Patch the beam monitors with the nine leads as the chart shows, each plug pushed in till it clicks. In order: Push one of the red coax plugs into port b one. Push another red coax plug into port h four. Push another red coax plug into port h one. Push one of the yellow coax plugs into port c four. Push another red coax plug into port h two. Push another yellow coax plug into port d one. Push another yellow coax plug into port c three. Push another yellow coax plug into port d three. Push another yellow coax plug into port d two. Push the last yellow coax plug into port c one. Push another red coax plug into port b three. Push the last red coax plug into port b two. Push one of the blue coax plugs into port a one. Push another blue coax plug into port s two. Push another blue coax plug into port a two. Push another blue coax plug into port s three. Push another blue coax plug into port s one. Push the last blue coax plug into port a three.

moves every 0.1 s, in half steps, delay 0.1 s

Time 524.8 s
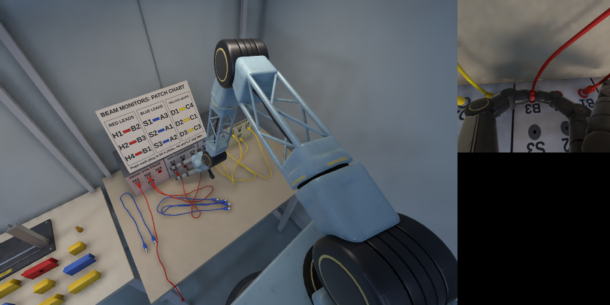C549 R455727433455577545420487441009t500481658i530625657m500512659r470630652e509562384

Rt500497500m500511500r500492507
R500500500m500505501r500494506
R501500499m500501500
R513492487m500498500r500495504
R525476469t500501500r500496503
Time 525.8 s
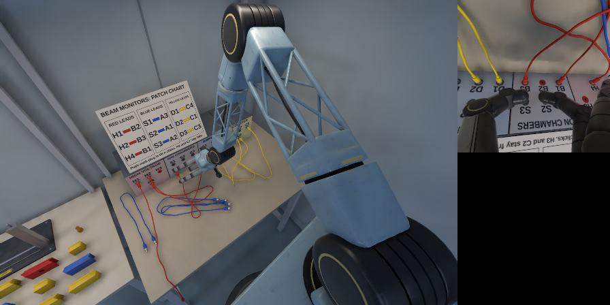C549 R462706416450580535434492425016t500479658i530625657m500518660r470625657e517538380

R481462394507420479500
R475490386510418482500
R473498388511416483500
R475502391513416484500
R477500398513418487500e490494493
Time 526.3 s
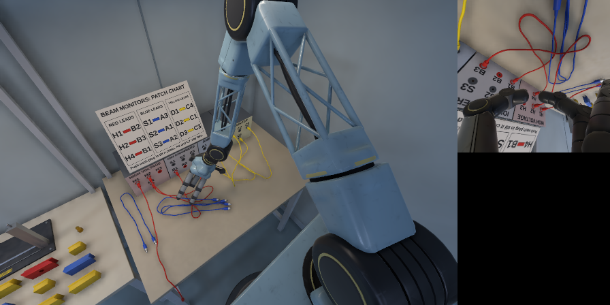C549 R456701386450586504506509401016t500479658i530625657m500518660r470625657e515529374

R480502410511426489500e506498503
R483502421508434491500e521506513
R484500431506442491500e528510517
R486500444504452493500e510508507
R487500453504460496500e479498490
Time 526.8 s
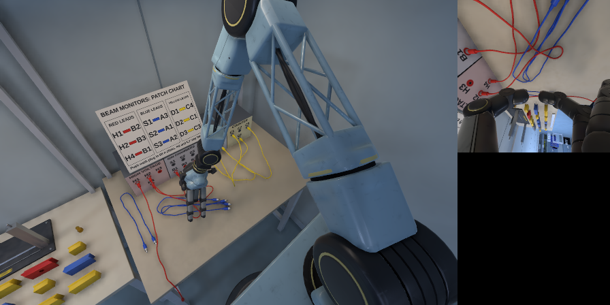C549 R451701368459590487555513418016t500479658i530625657m500518660r470625657e516528374

R490500456501462496500
R491498458501464496500
R491498455503462494500
R488500449503458491500
R487500445503456491500
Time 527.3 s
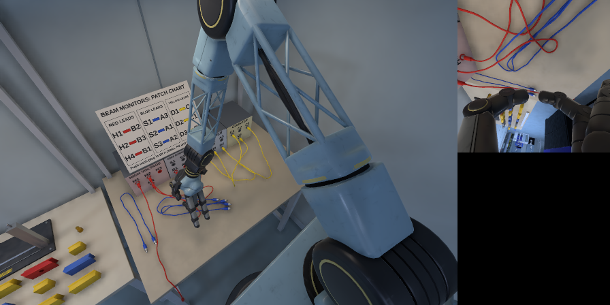C549 R449700357469592477580512441016t500479658i530625657m500518660r470625657e499525364

R484500442504454490500
R486500441504452490500
R483500438506450489500
R481502434504452487500
R481502431506452489500
